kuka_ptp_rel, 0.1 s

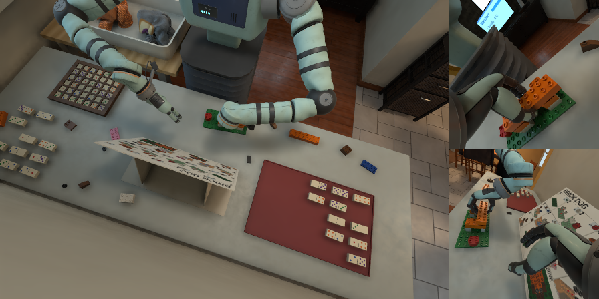R joints 59 57 -61 115 98 -57 26, 404 -67 898, -27 16 -95, 52 85 -1, 46, tips 12 10 104, 18 68 105, 4 69 105. L joints 55 46 -69 108 132 -110 -67, 297 143 801, 0 1 -100, 99 15 0, 27, tips 13 -18 104, 18 -57 105, 3 -58 105. Torso joints 248. Base. Camera 777 199 1597, -39 -6 -92, -30 95 6

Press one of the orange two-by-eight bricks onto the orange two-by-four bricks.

R: PTP_REL {A1 -0.01, A2 0.02, A3 0.00, A4 0.05, A5 -0.04, A6 0.01, A7 0.04}
R: GRIP(46.1)
L: PTP_REL {A1 0.13, A2 0.09, A3 -0.01, A4 0.26, A5 0.13, A6 0.03, A7 0.21}
L: GRIP(27.1)
L: SET_thumb({thumb_x -0.5, thumb_y 3.5, thumb_z 0.5})
L: SET_index({index_x -0.1, index_y -2.8, index_z 0.6})
L: SET_middle({middle_x 0.0, middle_y -1.3, middle_z 0.2})
